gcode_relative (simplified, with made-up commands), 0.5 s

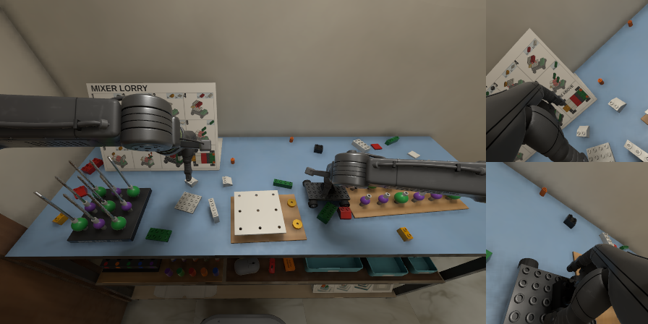R 488 -262 45, 0 0 -100, 90 -43 0, 43, tips 12 3 104, 13 81 106, 5 36 62, -9 34 55, -18 33 50. L 456 126 187, 0 0 -100, -100 0 0, 61, tips 13 11 103, 13 -89 104, 5 -37 62, -8 -33 56, -18 -32 50. Base. Head 0 46. Camera 132 0 520, 70 0 -72, 0 -100 0

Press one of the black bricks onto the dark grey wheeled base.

T1 G91 G1 X114.8 Y-30.7 Z-5.6 A0.1 B1.2 C4.1 S22.8
T1 M100 (thumb) 0.2 11.2 0.4
T1 M100 (index) 0.1 -16.9 1.5
T1 M100 (middle) 0.0 0.0 -2.6
T1 M100 (ring) 0.0 0.0 -2.5
T1 M100 (little) 0.2 -0.1 -2.5
T2 G91 G1 X-0.5 Y0.0 Z0.3 A0.0 B0.1 C0.0 S60.8
M100 (base) 0.4 -0.3 0.0
